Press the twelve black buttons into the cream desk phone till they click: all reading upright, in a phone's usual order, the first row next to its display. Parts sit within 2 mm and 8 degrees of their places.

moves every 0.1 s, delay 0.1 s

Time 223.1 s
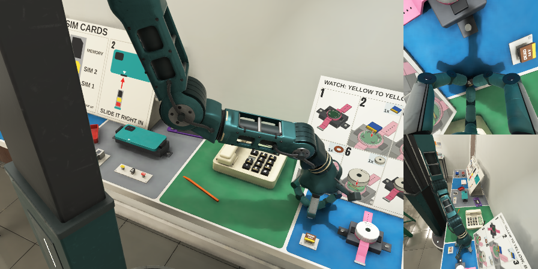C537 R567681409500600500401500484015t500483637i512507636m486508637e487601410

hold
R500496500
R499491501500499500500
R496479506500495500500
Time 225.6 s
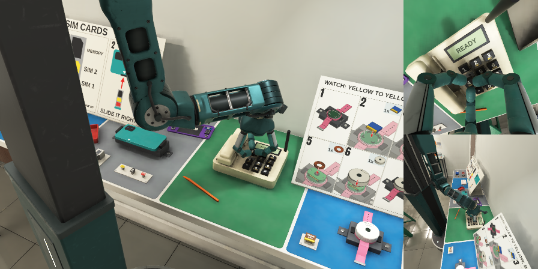C537 R533669450500600500505500400014t500483637i511506636m486508637e471604414

R501506500m507493493
R501505500i497497498m508493493
R500504500m508492493
R499504500m508492493
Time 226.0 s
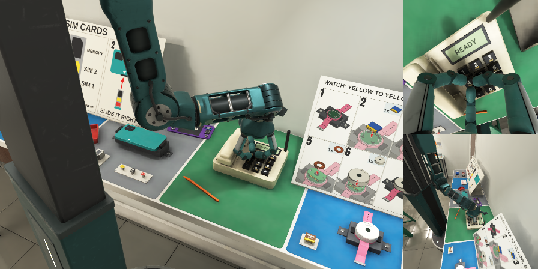C537 R534671450500600500505500400014t500483637i511506636m485508636e472604414

R499503500m508492493
R500503500t500507495m508492493
Rt500506496i497497498m508492493
R500500500i497497498m508492493
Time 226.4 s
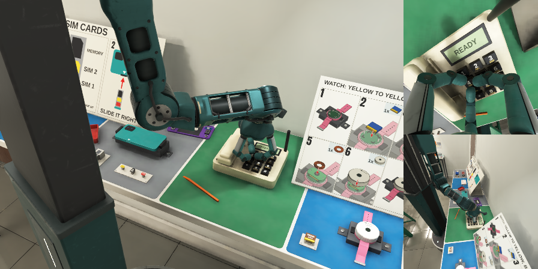C537 R534673450500600500505500400014t500483636i511506636m485508636e472604414

Rm508492493
Rm508492493
Rm508492493
Rm508492493
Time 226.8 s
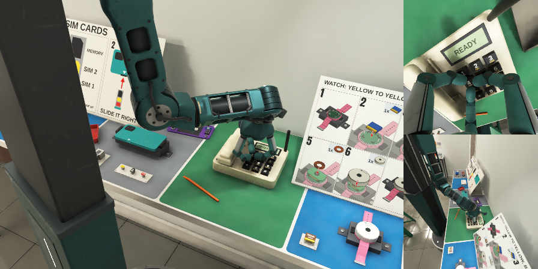C537 R534672450500600500505500400014t500483636i511506636m485508636e472604414

Rm508492493
Rm508492493
R501500501i497498498m508492493
R501501501m508492493
Rm508492493
Rm508492493
Rm508492493
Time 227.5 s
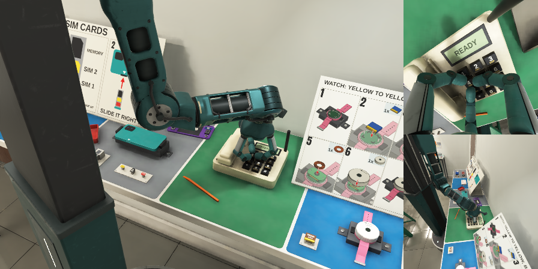C537 R534673451500600500505500400014t500483636i511506636m485508636e472604414

Ri498498499m508492493
Ri498498499m508492493
Ri498498499m508492493
R500500500t500504497i498498499m505494495
Rt500501499i499500500m502498499
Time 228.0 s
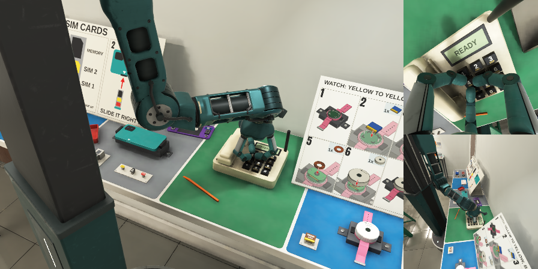C537 R534673451500600500505500400014t500483636i511506636m485508636e472604414

R501501500t500499500i501500500m499500500
Rt500498500i502501500m499501500
Rt500497500m498501500
Rt500497500i503502500m497502500
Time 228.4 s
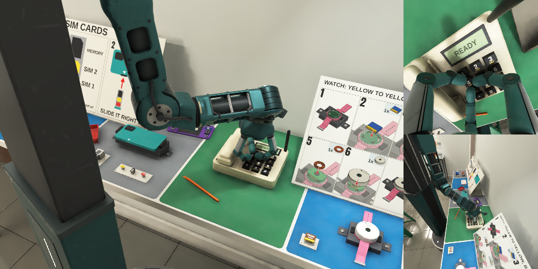C537 R534673451500600500505500400016t500482636i512507636m485509636e472604414

R500500500500499500500t500496500i504502500m496502500
Ri504502500
Rt500497501
Rt500499500i501500500
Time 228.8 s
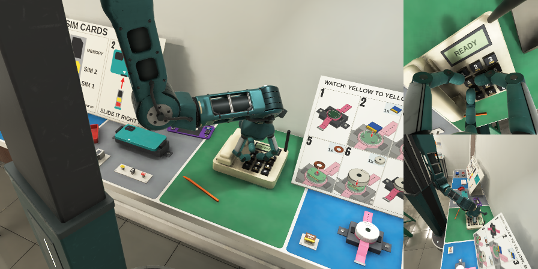C537 R534673451500600500506500400024t500478636i515509636m482511636e472604414

Rt500500501
Rm501500500
R500498500t500501500
R500497500
R499496500t500501500i502501501
hold
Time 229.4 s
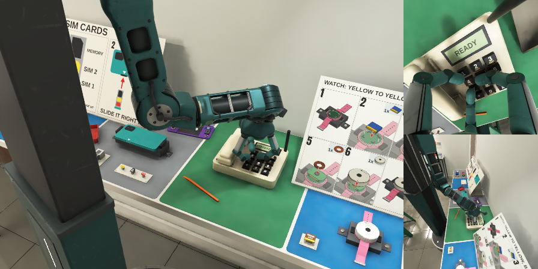C537 R534672451500600500506500400024t500478636i516509636m482510636e472604414

hold
Rm500500501
hold
Rt500504500i497498500m502499501
Rt500509500i495497500m507496500
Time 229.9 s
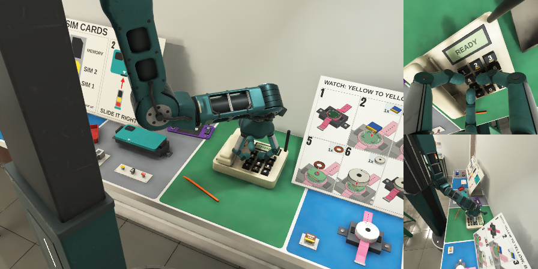C537 R534671451500600500506500400025t500479637i517510637m482510637e472604414

R500499501t500505500m505497500
Rt500504500i495497500m505497500
Ri498499500
Rt500502499i497498498m503498498
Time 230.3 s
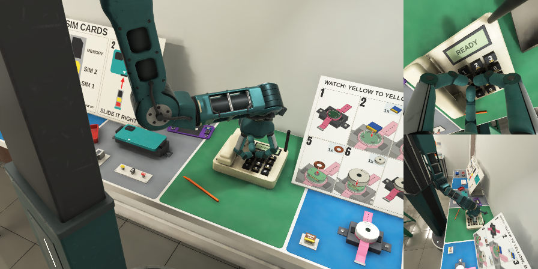C537 R534671451500600500506500400012t500486637i512507637m488507637e472604414

Rt500502500i498499500m503498500
Rt500501499i498499499m502499499
Rt500503498i496498497m504498497
Rt500501499i499499499m501499499
Rt500502499i497498498m503498498
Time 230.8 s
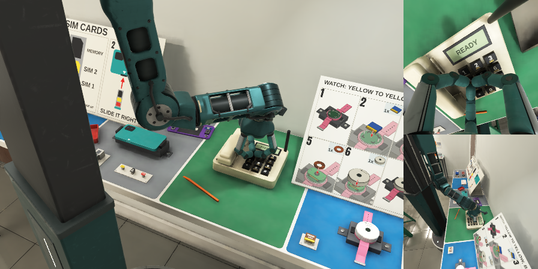C537 R534671451500600500506500400005t500488636i509505636m491505636e472604414

Rt500500502i501501502m499501502
R499501500t500501500i499499500m501499500
R499503500t500499501i501501501m499501501
R500504500t500500501i501501501m499501501
R501504500t500500501
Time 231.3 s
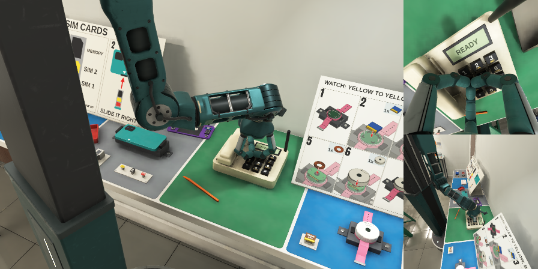C537 R533672451500600500506500400003t500489636i508505635m492505635e472604414

R501503500
R500504500
R500505500
R500506500t500499501
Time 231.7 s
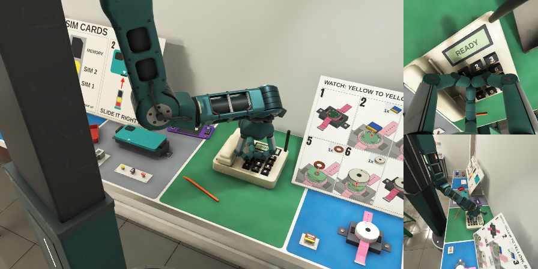C537 R534672451500600500506500400004t500490636i509505636m491505636e472604414

R500507500
R501501501i500500501
R500500500m500500502
hold
